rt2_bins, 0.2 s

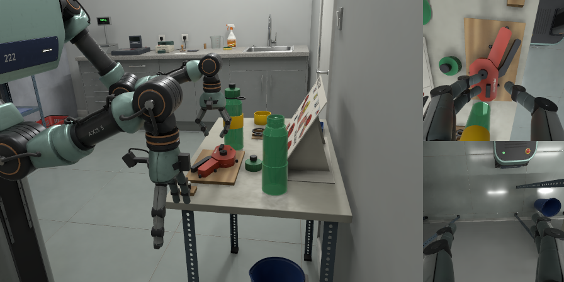R 545 -238 164, 0 0 -100, 0 100 0, 126, tips 0 -75 146, 12 74 147, -12 74 147. L 517 333 132, -1 0 -100, -100 0 1, 39, tips 0 28 144, 12 -29 146, -12 -29 146. Base. Camera 755 -786 536, -20 91 -36, 98 20 -5

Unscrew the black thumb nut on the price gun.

0 128 128 128 128 128 128 0 128 128 128 128 128 128 128 128 128 139 131 115 128 128 128 159 128 133 129 128 124 129 128 124 129 128 128 128
